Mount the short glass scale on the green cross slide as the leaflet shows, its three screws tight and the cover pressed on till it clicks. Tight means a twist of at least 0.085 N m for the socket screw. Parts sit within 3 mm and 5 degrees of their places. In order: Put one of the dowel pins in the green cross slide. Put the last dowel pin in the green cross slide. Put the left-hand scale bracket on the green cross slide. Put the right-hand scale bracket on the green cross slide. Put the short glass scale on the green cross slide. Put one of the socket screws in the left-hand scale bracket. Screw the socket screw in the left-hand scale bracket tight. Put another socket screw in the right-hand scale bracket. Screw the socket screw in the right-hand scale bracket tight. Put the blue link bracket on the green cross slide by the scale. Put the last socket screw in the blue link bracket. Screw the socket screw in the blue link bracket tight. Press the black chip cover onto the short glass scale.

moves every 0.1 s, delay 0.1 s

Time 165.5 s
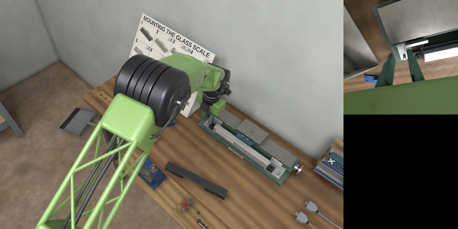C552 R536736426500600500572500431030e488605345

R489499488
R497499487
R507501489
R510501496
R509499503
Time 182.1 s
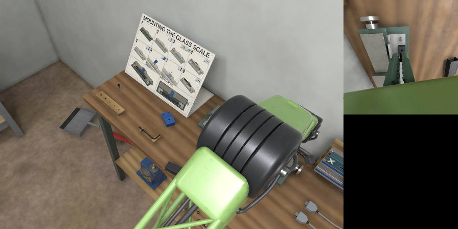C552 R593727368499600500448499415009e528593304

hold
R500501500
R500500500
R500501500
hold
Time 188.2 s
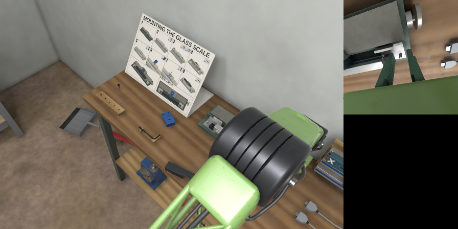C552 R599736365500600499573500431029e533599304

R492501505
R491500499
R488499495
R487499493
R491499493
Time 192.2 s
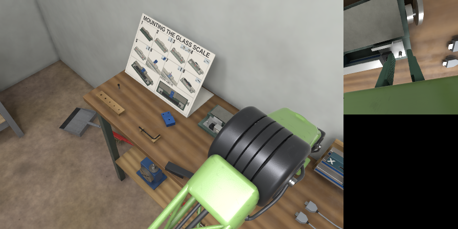C552 R598736364500600499573500431029e533598303

hold
hold
hold
R497500504
R493500506
R491500502
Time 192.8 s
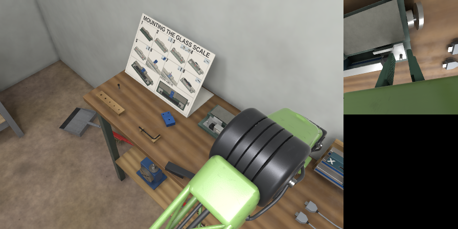C552 R598736366500600500573500431028e533600304

R490499497
R488499495
R489499494
R495499493
R502499494
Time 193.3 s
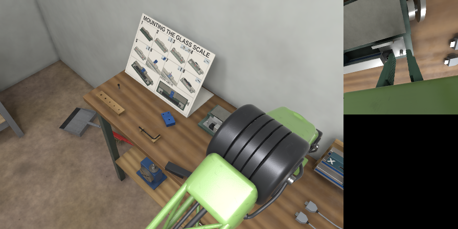C552 R596736363501600499572499431027e531597304

R509499503
R512500511
R506501512
R496501508
R491500502
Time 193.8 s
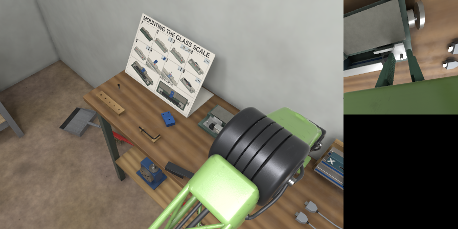C552 R598736365500600499573500431029e533600304

R489500497
R487500494
R489499493
R494499493
R502499494
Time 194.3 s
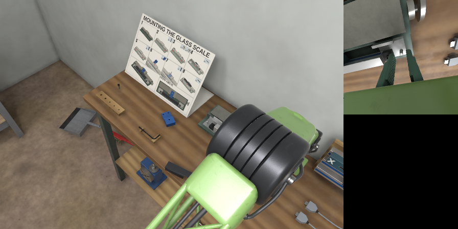C552 R595736363501600499572499431027e531597303

R509499503
R513500511
R506501513
R496501510
R491499502
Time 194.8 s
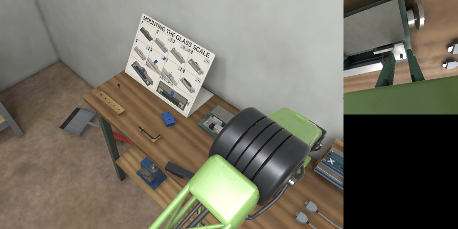C552 R598736365500600499573500431029e533600304

R490500497
R487500494
R488500493
R495499493
R502499494
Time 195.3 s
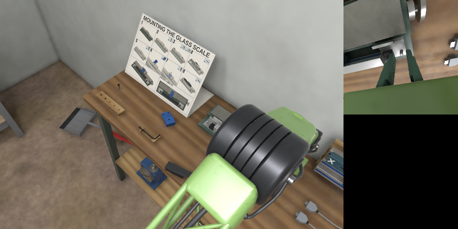C552 R596736363501600499572499431027e531597303

R508499502
R511500509
R505501512
R495500509
R491499503
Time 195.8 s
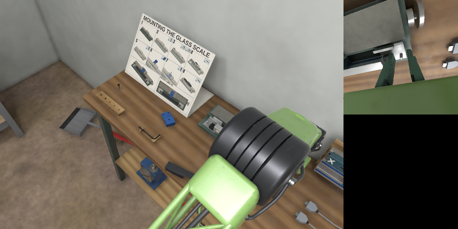C552 R598736365500600499573500431029e533600304

R489499498
R488500495
R489500494
R494500493
R502500494
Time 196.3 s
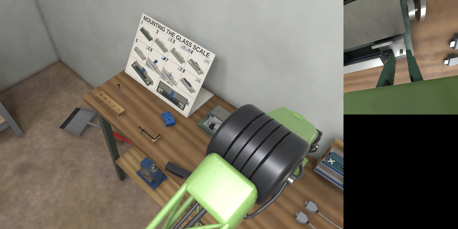C552 R595736363501600499572499431027e531597304

R509500502
R512500511
R504500513
R495500509
R491499502
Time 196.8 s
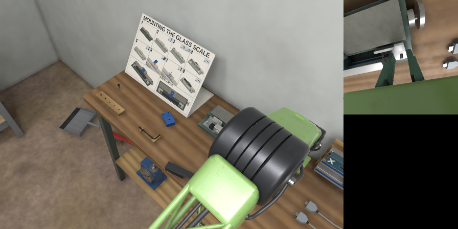C552 R598736365500600499573500431028e533600305

R489499498
R488499494
R488498494
R493493495
R499487497500501501492
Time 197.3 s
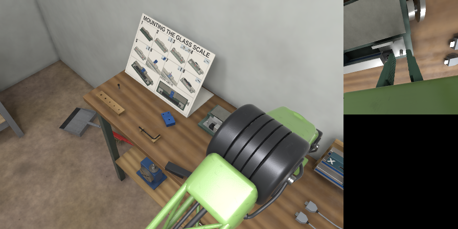C552 R596736363501600499572499431027e531597303

R500487503501513501500
R498491507501526501500
R498498508500534500500
R497500508500537500500
R496501508500538500500
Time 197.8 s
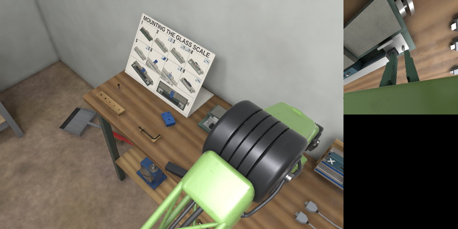C552 R594732365500600499538499408019e530595304

R496502508500538500500
R496505508500534500500
R497508506501527500500
R499511503500516500500
R501515501500505500483
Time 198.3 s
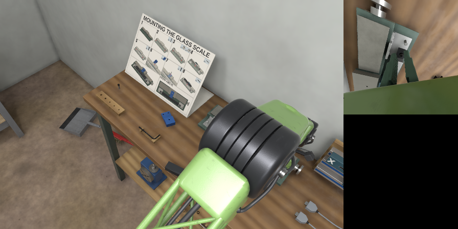C552 R592733368500600500478500402018e529597306

R501511500
hold
R501499501500500500500
hold
hold
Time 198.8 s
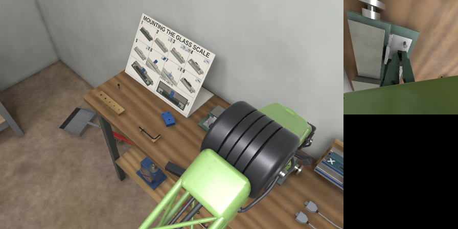C552 R592737368500600500477499403009e530599307

R500499500500515500500
R500500500500530499500
R500500499500535499500
R499500499501535500500
R499500500501535500500
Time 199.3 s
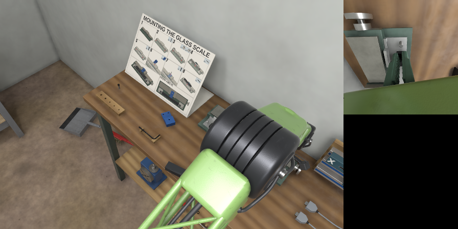C552 R592737368500600499444499417008e530599307

R499499500500536500500
R499499500500536500500
R499500500500533500514
R499500500500521500508
hold
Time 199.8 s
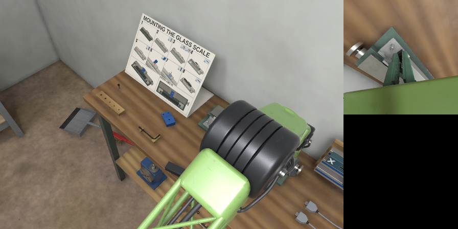C552 R591737368500600500405500469012e529598307

hold
hold
R500501500
hold
hold
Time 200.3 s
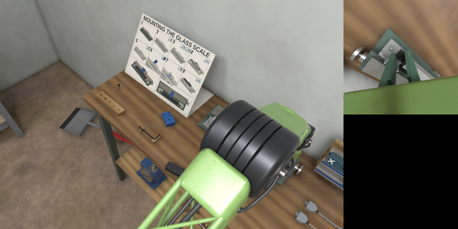C552 R591737367500600500403500475017e529598307

R500500500500497500500
R501500501500483500500
R502500501500469500500
R502500501500462500500
R502499501500459500500
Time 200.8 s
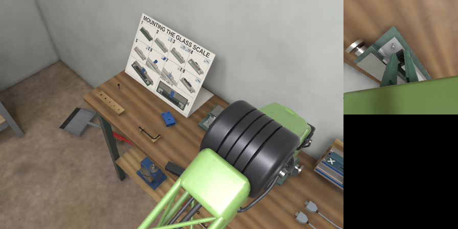C552 R591737368500600500412500452017e529598307

R502499502500459500500
R501500502500459500500
R500501502500462500483
R500500501500477500500
R500500500500492500500
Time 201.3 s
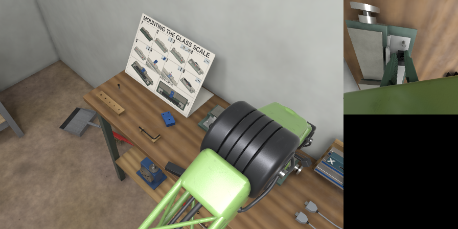C552 R592737369500600500474500403012e530599307

R501499502
hold
hold
R501499501501511500500
R501499500501522500500
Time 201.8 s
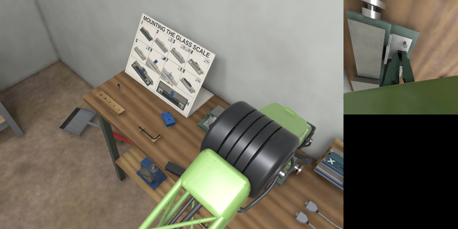C552 R592737368500600499477499403009e530599307

R500499500500526500500
R500499500500525500500
R500499501500516499500
R500499501
hold
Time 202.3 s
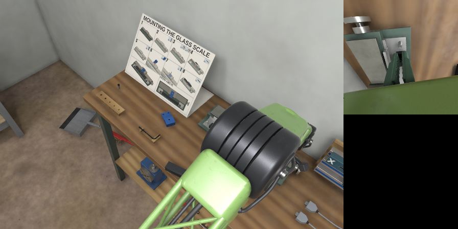C552 R592737368500600499443499418009e530599307

hold
R500499501501511500500
R499499500501521500500
R499499500500524500500
R499498500500522500500
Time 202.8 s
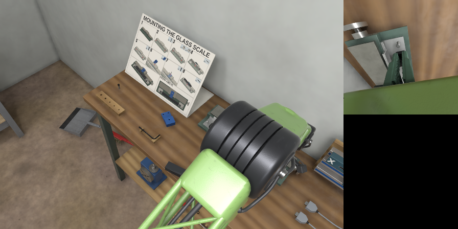C552 R592737368500600500431500427008e530598307

R499498500500513500500
R500498500500505500500
hold
hold
R500498500501510500500
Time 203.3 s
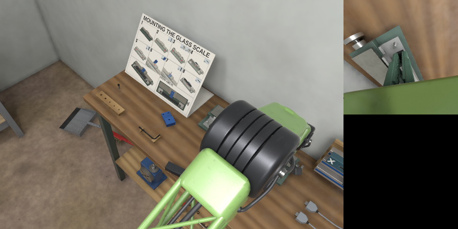C552 R591737368500600499418499443008e529598307

R499498500501520500500
R499499500500523500500
R499499500500521500500
R499499500500513500500
R500499500500505500500
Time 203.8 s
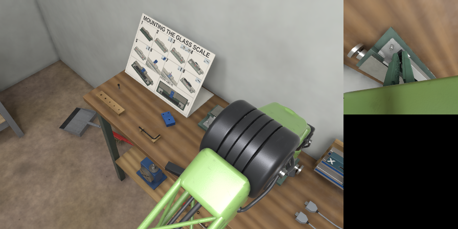C552 R591737368500600500404500471009e529598307

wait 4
R500498500
hold
hold
R500498500500500500514
R500498500500500500508
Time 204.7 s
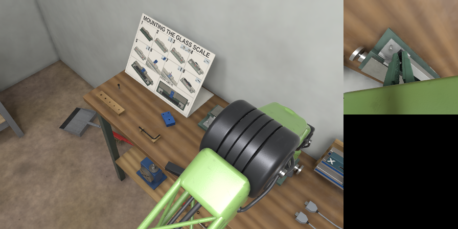C552 R591737368500600500403500475009e529598307

hold
hold
R500500500500492500500
R501500500500479500500
R502500500500469500500
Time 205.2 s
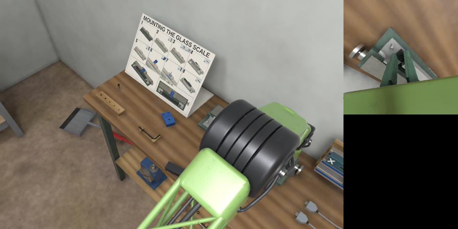C552 R591736368500600500406500466017e529597306

R502500500500466500500
R501500501500474500500
R500500501500488500500
hold
hold
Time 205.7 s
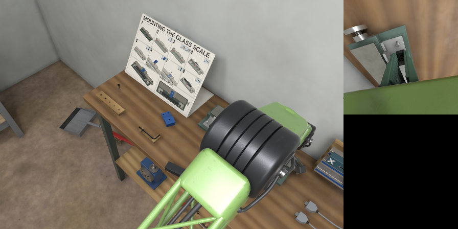C552 R592736368500600500429500430017e529598306

R500500499500500500500
hold
R500500500
hold
hold
R500501500
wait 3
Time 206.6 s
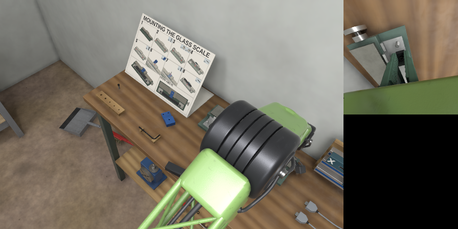C552 R592737368500600500429500430017e529598306

R500500500500500500483
hold
hold
hold
hold
hold
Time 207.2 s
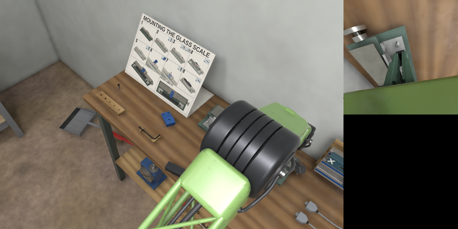C552 R592737368500600500429500430008e529598306

R499499500500514500500
R499499500500527500500
R499499500500520500500
hold
hold
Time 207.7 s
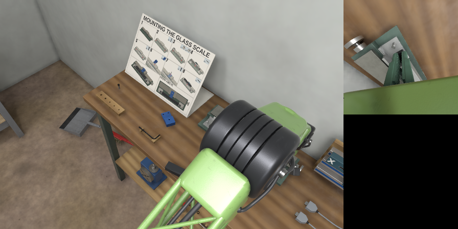C552 R591737367500600500413500450008e529598307

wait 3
R500498500
hold
hold
R499498500500515500500
R499498499500527500500
R499499499500520500500
hold
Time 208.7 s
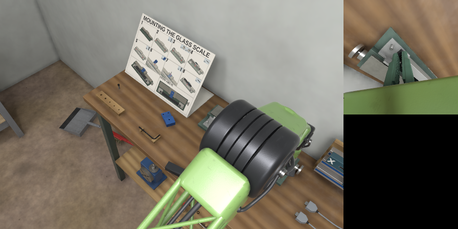C552 R591737367500600500404500472008e529598307

R499499500
hold
R499499500500500500515
R500499500500500500509
hold
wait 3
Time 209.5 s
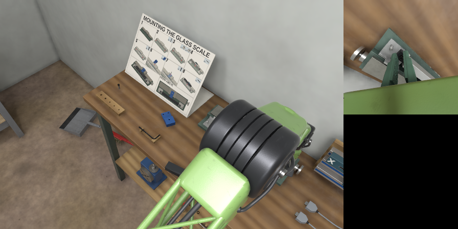C552 R591736367500600500403500475017e529597306

R500500500500497500500
R500500500500483500500
R501500501500468500500
R502500501500462500500
R502500502500461500500
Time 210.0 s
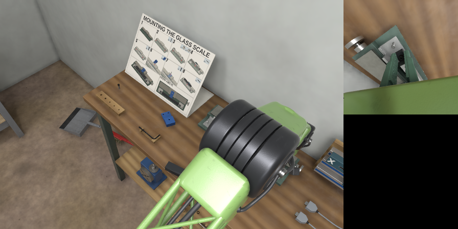C552 R591736368500600500417500445017e529598307

R502500502500460500500
R501500502500460500500
R501500501500464500483
R500500501500479500500
hold
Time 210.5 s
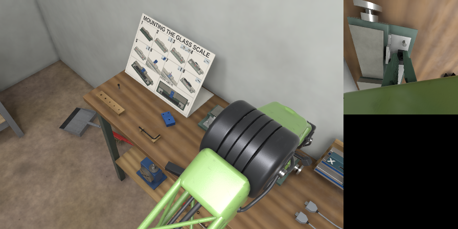C552 R592736368500600500472500404010e529598307

hold
hold
hold
R501500501500511500500
R501500500500522500500
R501500500501526500500
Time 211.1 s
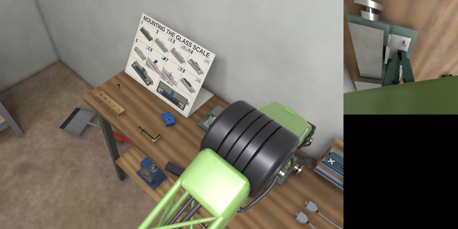C552 R592736368500600499468499405008e529598307

R500500500501525500500
R500500501500516500500
hold
hold
R500500501501511500500
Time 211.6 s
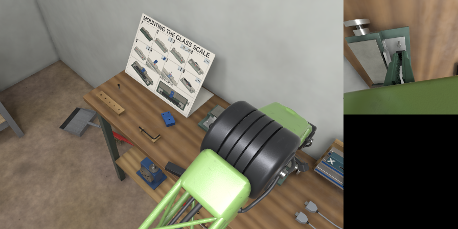C552 R592736368499600499440499420008e530598307

R500500501501521500500
R500500500500524500500
R500500501500522499500
R500500501500514499500
hold
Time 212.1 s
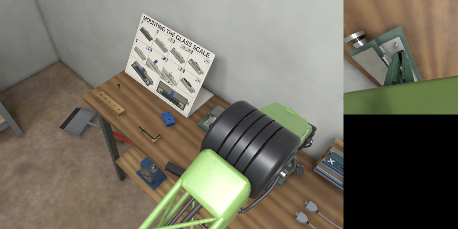C552 R592736367500600500418499442008e529598306

hold
R500500501501510500500
R499500501501518500500
R499500500500521500500
R499500500500521500500
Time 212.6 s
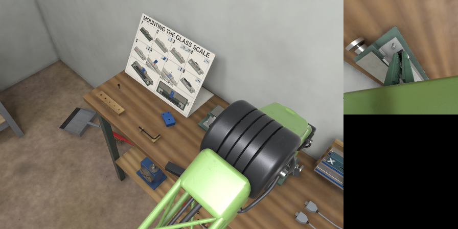C552 R591736367500600500410500456008e529598306

R499500500500513500500
R500500500500505500500
hold
hold
hold
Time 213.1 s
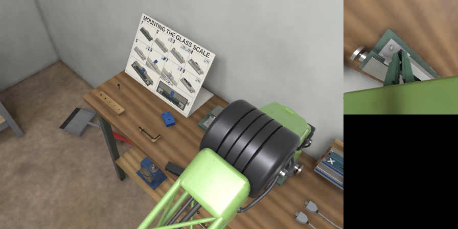C552 R591736367500600500403500475008e529597306

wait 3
R500501499500500500514
R500501499500500500511
hold
hold
R500494500
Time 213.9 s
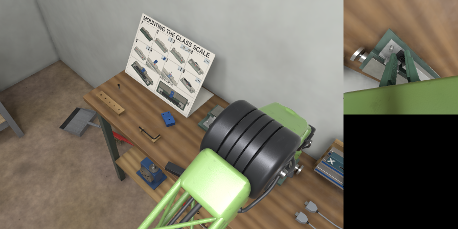C552 R591737367500600500403500475019e529597306

R501485500
R500478500500500500536
R498478501500501500500
R487484505
R471492510500502500500
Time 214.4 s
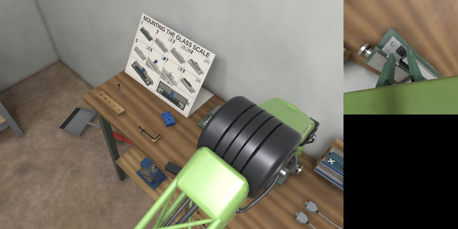C552 R591729367500600500403500475034e527592304

R460496514500503500500
R456497514500503500500
R463499511500503500500
R475500508
R486500504
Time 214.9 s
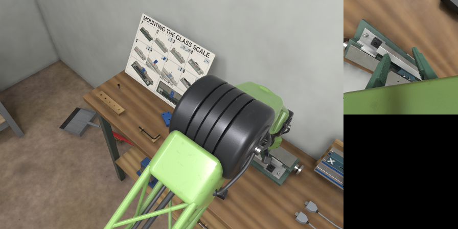C552 R570726374500600501402500481055e514584310

hold
R499500501
hold
hold
B500504505
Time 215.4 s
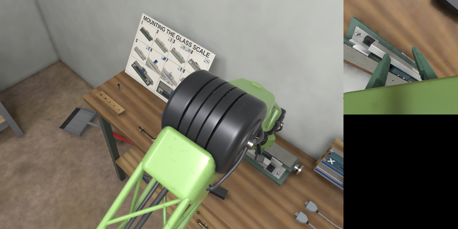C552 R568726375500600500402500481055e514584310

B501514518
B501528536
B501540551
B504545559
B506544559
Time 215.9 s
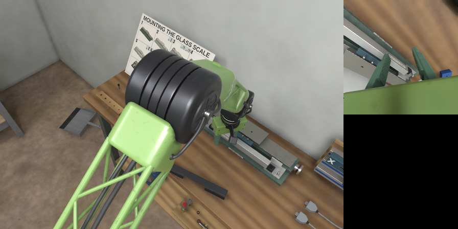C552 R541726396500600501404500471055e493584327

B506538551
B506527537
B504513518
hold
hold
